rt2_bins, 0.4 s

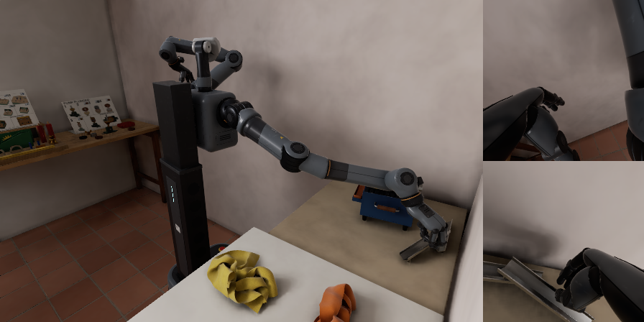R 323 -889 823, 17 -2 -99, -20 -98 -1, 7, tips 17 36 122, 25 59 124, 6 60 124, -13 40 66. L 142 355 1238, 0 1 -100, -92 -38 0, 96, tips 17 13 122, 29 -106 123, 6 -107 125, -18 -107 121. Base. Camera -605 -1108 1424, 56 74 -37, 79 -62 -4

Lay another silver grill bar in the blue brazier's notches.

0 130 128 116 128 128 128 222 128 128 128 128 128 128 128 128 128 128 128 128 128 128 128 128 128 128 0 128 128 128 128 128 128 128 128 128 128 128 128 128 128 128
